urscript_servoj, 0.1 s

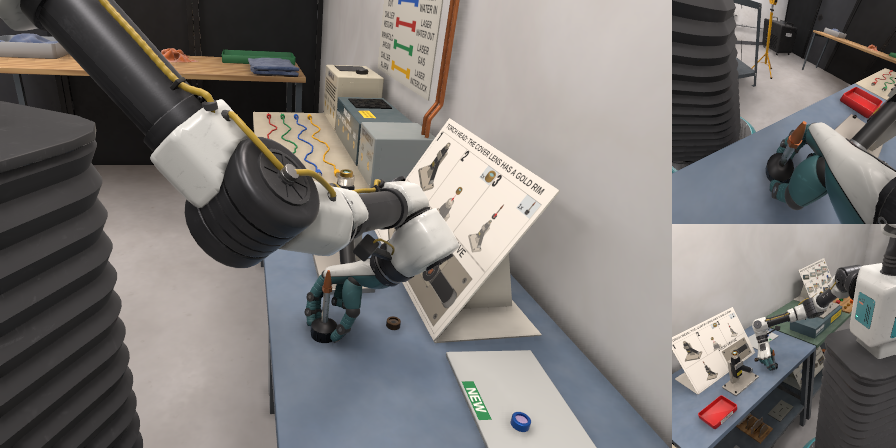R joints -1 45 73 88 -87 -73, 267 -413 17, -33 18 -93, 47 88 0, 35, tips 14 22 124, 24 72 125, 6 73 124, -10 40 61, -21 40 55. Torso joints 424. Base. Camera -329 -638 507, 84 31 -43, 37 -93 6
servoj([-0.0223, 0.7924, 1.2745, 1.5419, -1.5221, -1.2774])
rq_move(162)
set_thumb([0.014, 0.022, 0.124])
set_index([0.024, 0.072, 0.125])
set_middle([0.006, 0.073, 0.124])
set_ring([-0.010, 0.040, 0.061])
set_little([-0.021, 0.040, 0.055])
set_torso([0.424])
set_base([0.000, 0.000, 0.0000])

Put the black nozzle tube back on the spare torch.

servoj([-0.0461, 0.8216, 1.3202, 1.5686, -1.5137, -1.2446])
rq_move(202)
set_thumb([0.016, 0.037, 0.121])
set_index([0.023, 0.061, 0.123])
set_middle([0.006, 0.067, 0.123])
set_ring([-0.010, 0.040, 0.060])
set_little([-0.020, 0.040, 0.054])
set_base([0.000, 0.000, 0.0005])
